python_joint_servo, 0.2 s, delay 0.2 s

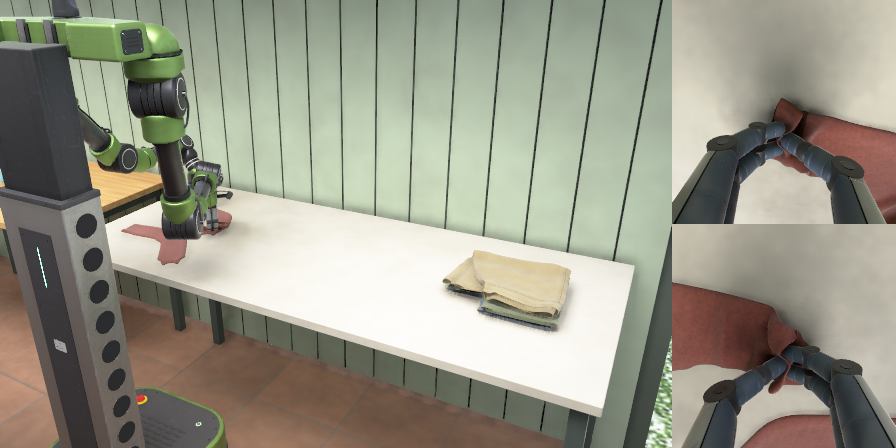R joints -27 5 97 15 -64 158, 495 22 19, 0 0 -100, -67 -74 0, 0, tips 0 -6 142, 12 8 143, -12 8 144. L joints 6 35 53 40 -95 81, 658 212 19, 0 0 -100, -8 -100 0, 0, tips 0 5 141, 12 -7 144, -12 -7 144. Torso joints 639. Base. Camera -1003 -1319 856, 80 45 -39, 48 -88 -2
right.servo_j([-0.478, 0.083, 1.694, 0.254, -1.123, 2.752])
right.gripper.move(0.000)
right.move_thumb(0.000, -0.006, 0.142)
right.move_index(0.012, 0.008, 0.143)
right.move_middle(-0.012, 0.008, 0.144)
left.servo_j([0.106, 0.604, 0.931, 0.690, -1.660, 1.409])
left.gripper.move(0.000)
left.move_thumb(0.000, 0.005, 0.141)
left.move_index(0.012, -0.007, 0.144)
left.move_middle(-0.012, -0.007, 0.144)
torso.move(0.639)
base.move(0.000, 0.000, 0.000)

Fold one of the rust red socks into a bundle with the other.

right.servo_j([-0.478, 0.084, 1.710, 0.252, -1.139, 2.757])
right.move_thumb(0.000, 0.009, 0.133)
right.move_index(0.012, -0.005, 0.138)
right.move_middle(-0.012, -0.006, 0.138)
left.servo_j([0.105, 0.599, 0.955, 0.692, -1.675, 1.422])
left.move_thumb(0.000, -0.010, 0.133)
left.move_index(0.012, 0.006, 0.138)
left.move_middle(-0.012, 0.006, 0.138)
torso.move(0.680)
